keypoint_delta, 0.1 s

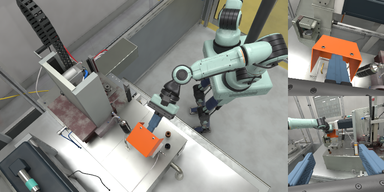R 175 630 836, -41 7 -91, -91 0 41, 94. L -16 742 260, -50 53 -68, -80 0 59, 0. Camera 955, -5 88 47, 100 5 0

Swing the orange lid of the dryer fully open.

R500500500 L507500511496499502503499497
